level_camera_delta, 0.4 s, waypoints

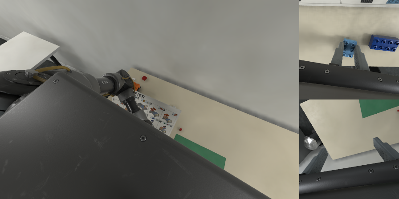R 568 281 -57, 0 100 0, -85 0 53, 110. L -78 795 98, 0 100 0, 78 0 -62, 24. Base. Head 32 62. Camera 830, 0 88 47, 100 0 0

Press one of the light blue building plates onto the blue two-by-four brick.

R499500500 L370469594500493500486 B500500500 E500500
